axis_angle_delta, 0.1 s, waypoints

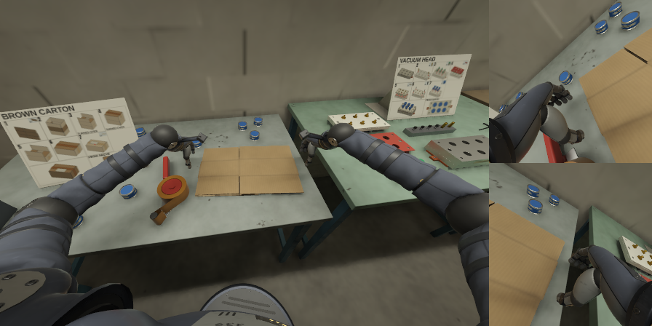R 670 -164 856, -2 10 -99, 99 12 -1, 70, tips 15 5 124, 21 89 125, 4 90 125, -12 90 122, -27 88 110. L 581 316 856, 0 0 -100, -97 -26 0, 69, tips 15 -5 124, 21 -89 125, 4 -89 125, -12 -90 122, -27 -91 108. Base. Head 9 47. Camera 128 13 1357, 67 11 -73, 16 -99 0

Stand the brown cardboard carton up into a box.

right position: 0.2 0.0 -3.9; thumb: 0.0 0.0 0.0; index: -0.1 0.1 0.0; middle: 0.0 -0.1 0.0; ring: 0.0 0.0 0.0; little: 0.0 0.4 -0.1
left position: -0.1 0.0 -3.9; rotation: 0.03 -0.29 0.96 0.2; gripper: 7.0; thumb: 0.0 0.0 0.0; index: 0.0 0.0 0.0; middle: 0.0 0.0 0.0; ring: 0.0 0.0 0.0; little: 0.0 -0.1 0.0
base: 0.0 0.0 0.0
head: -0.5 -0.1
